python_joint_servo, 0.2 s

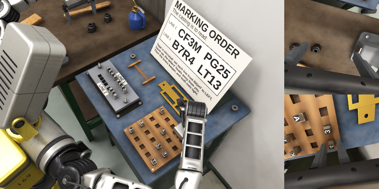R joints 125 68 -123 103 -78 87 -45, 417 -358 35, 0 0 -100, 97 -23 0, 25. L joints 121 43 -109 66 -70 102 -82, 518 323 164, 0 0 -100, -97 23 0, 110. Torso joints 355. Base. Camera 52 -487 912, 38 37 -85, 67 -74 -2
right.servo_j([2.178, 1.181, -2.142, 1.799, -1.357, 1.525, -0.785])
right.gripper.move(0.025)
left.servo_j([2.120, 0.743, -1.895, 1.152, -1.229, 1.785, -1.427])
left.gripper.move(0.110)
torso.move(0.355)
base.move(0.000, 0.000, 0.000)

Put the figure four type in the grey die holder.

right.servo_j([2.157, 1.187, -2.126, 1.803, -1.368, 1.523, -0.782])
